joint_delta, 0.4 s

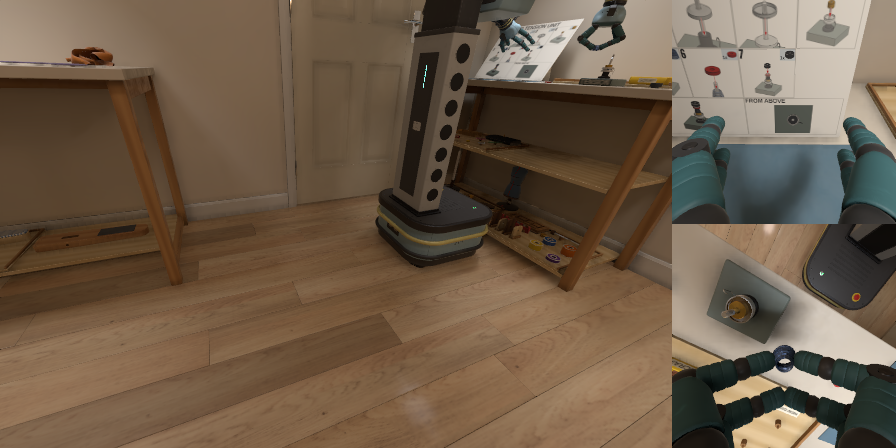R joints 52 58 -55 125 -105 102 119, 390 -213 860, 0 0 -100, -51 86 0, 13, tips 19 -14 108, 19 15 109, -19 7 108, -19 -6 108. L joints 72 69 -87 132 -159 66 -10, 530 222 911, 82 0 -57, 0 -100 0, 112, tips 19 66 131, 19 -66 131, -19 -66 131, -19 66 131. Torso joints 623. Base. Camera -903 -949 775, 35 81 -48, 93 -38 3

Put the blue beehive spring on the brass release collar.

R483580527502529473437487t500502499i500495498m500497498r500503498 L500500500500500501500500 B500500500
